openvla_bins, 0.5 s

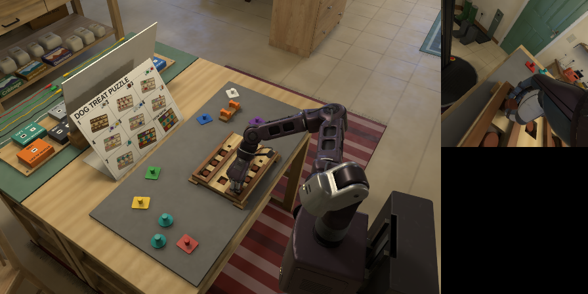R 68 142 1321, 0 68 73, -55 61 -57, 18, tips 12 25 104, 20 55 105, 5 56 105, -8 35 47, -18 35 42. Base. Camera 1120, 0 -68 -73

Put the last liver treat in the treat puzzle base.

128 131 128 128 128 128 11 128 125 129 129 129 129 128 129 128 128 129 127 128 128 128 128 128 128
